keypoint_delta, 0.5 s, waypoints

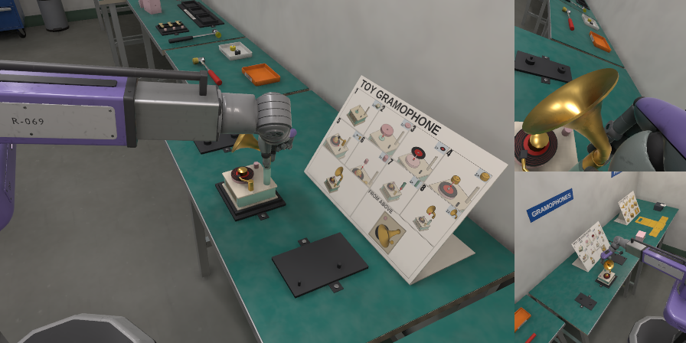R 22 558 755, -7 100 6, 22 -5 98, 10, tips 15 35 122, 24 61 123, 6 58 122, -8 29 64, -17 30 57. Base. Camera 692, 0 62 79, 100 1 0

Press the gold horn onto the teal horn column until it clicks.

R499505501504500508500501489t501508497i499496499m500497499r500500499l501500501 B500500500
